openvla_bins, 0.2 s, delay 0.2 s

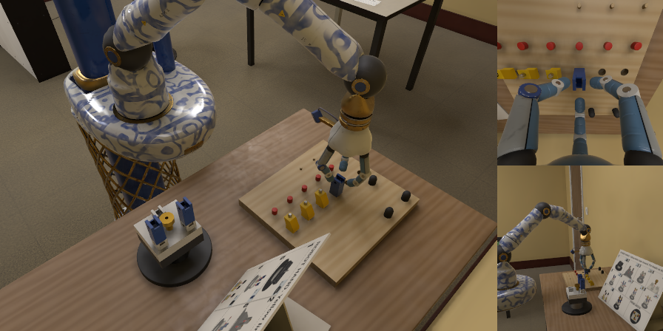R 210 20 841, 1 71 71, 98 -16 14, 36, tips 0 -26 146, 23 13 147, -23 13 147. Base. Camera 704, -2 -71 -71

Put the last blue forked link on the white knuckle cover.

128 134 134 128 128 128 64 128 128 128 128 128 128 128 128 128 128 128 128
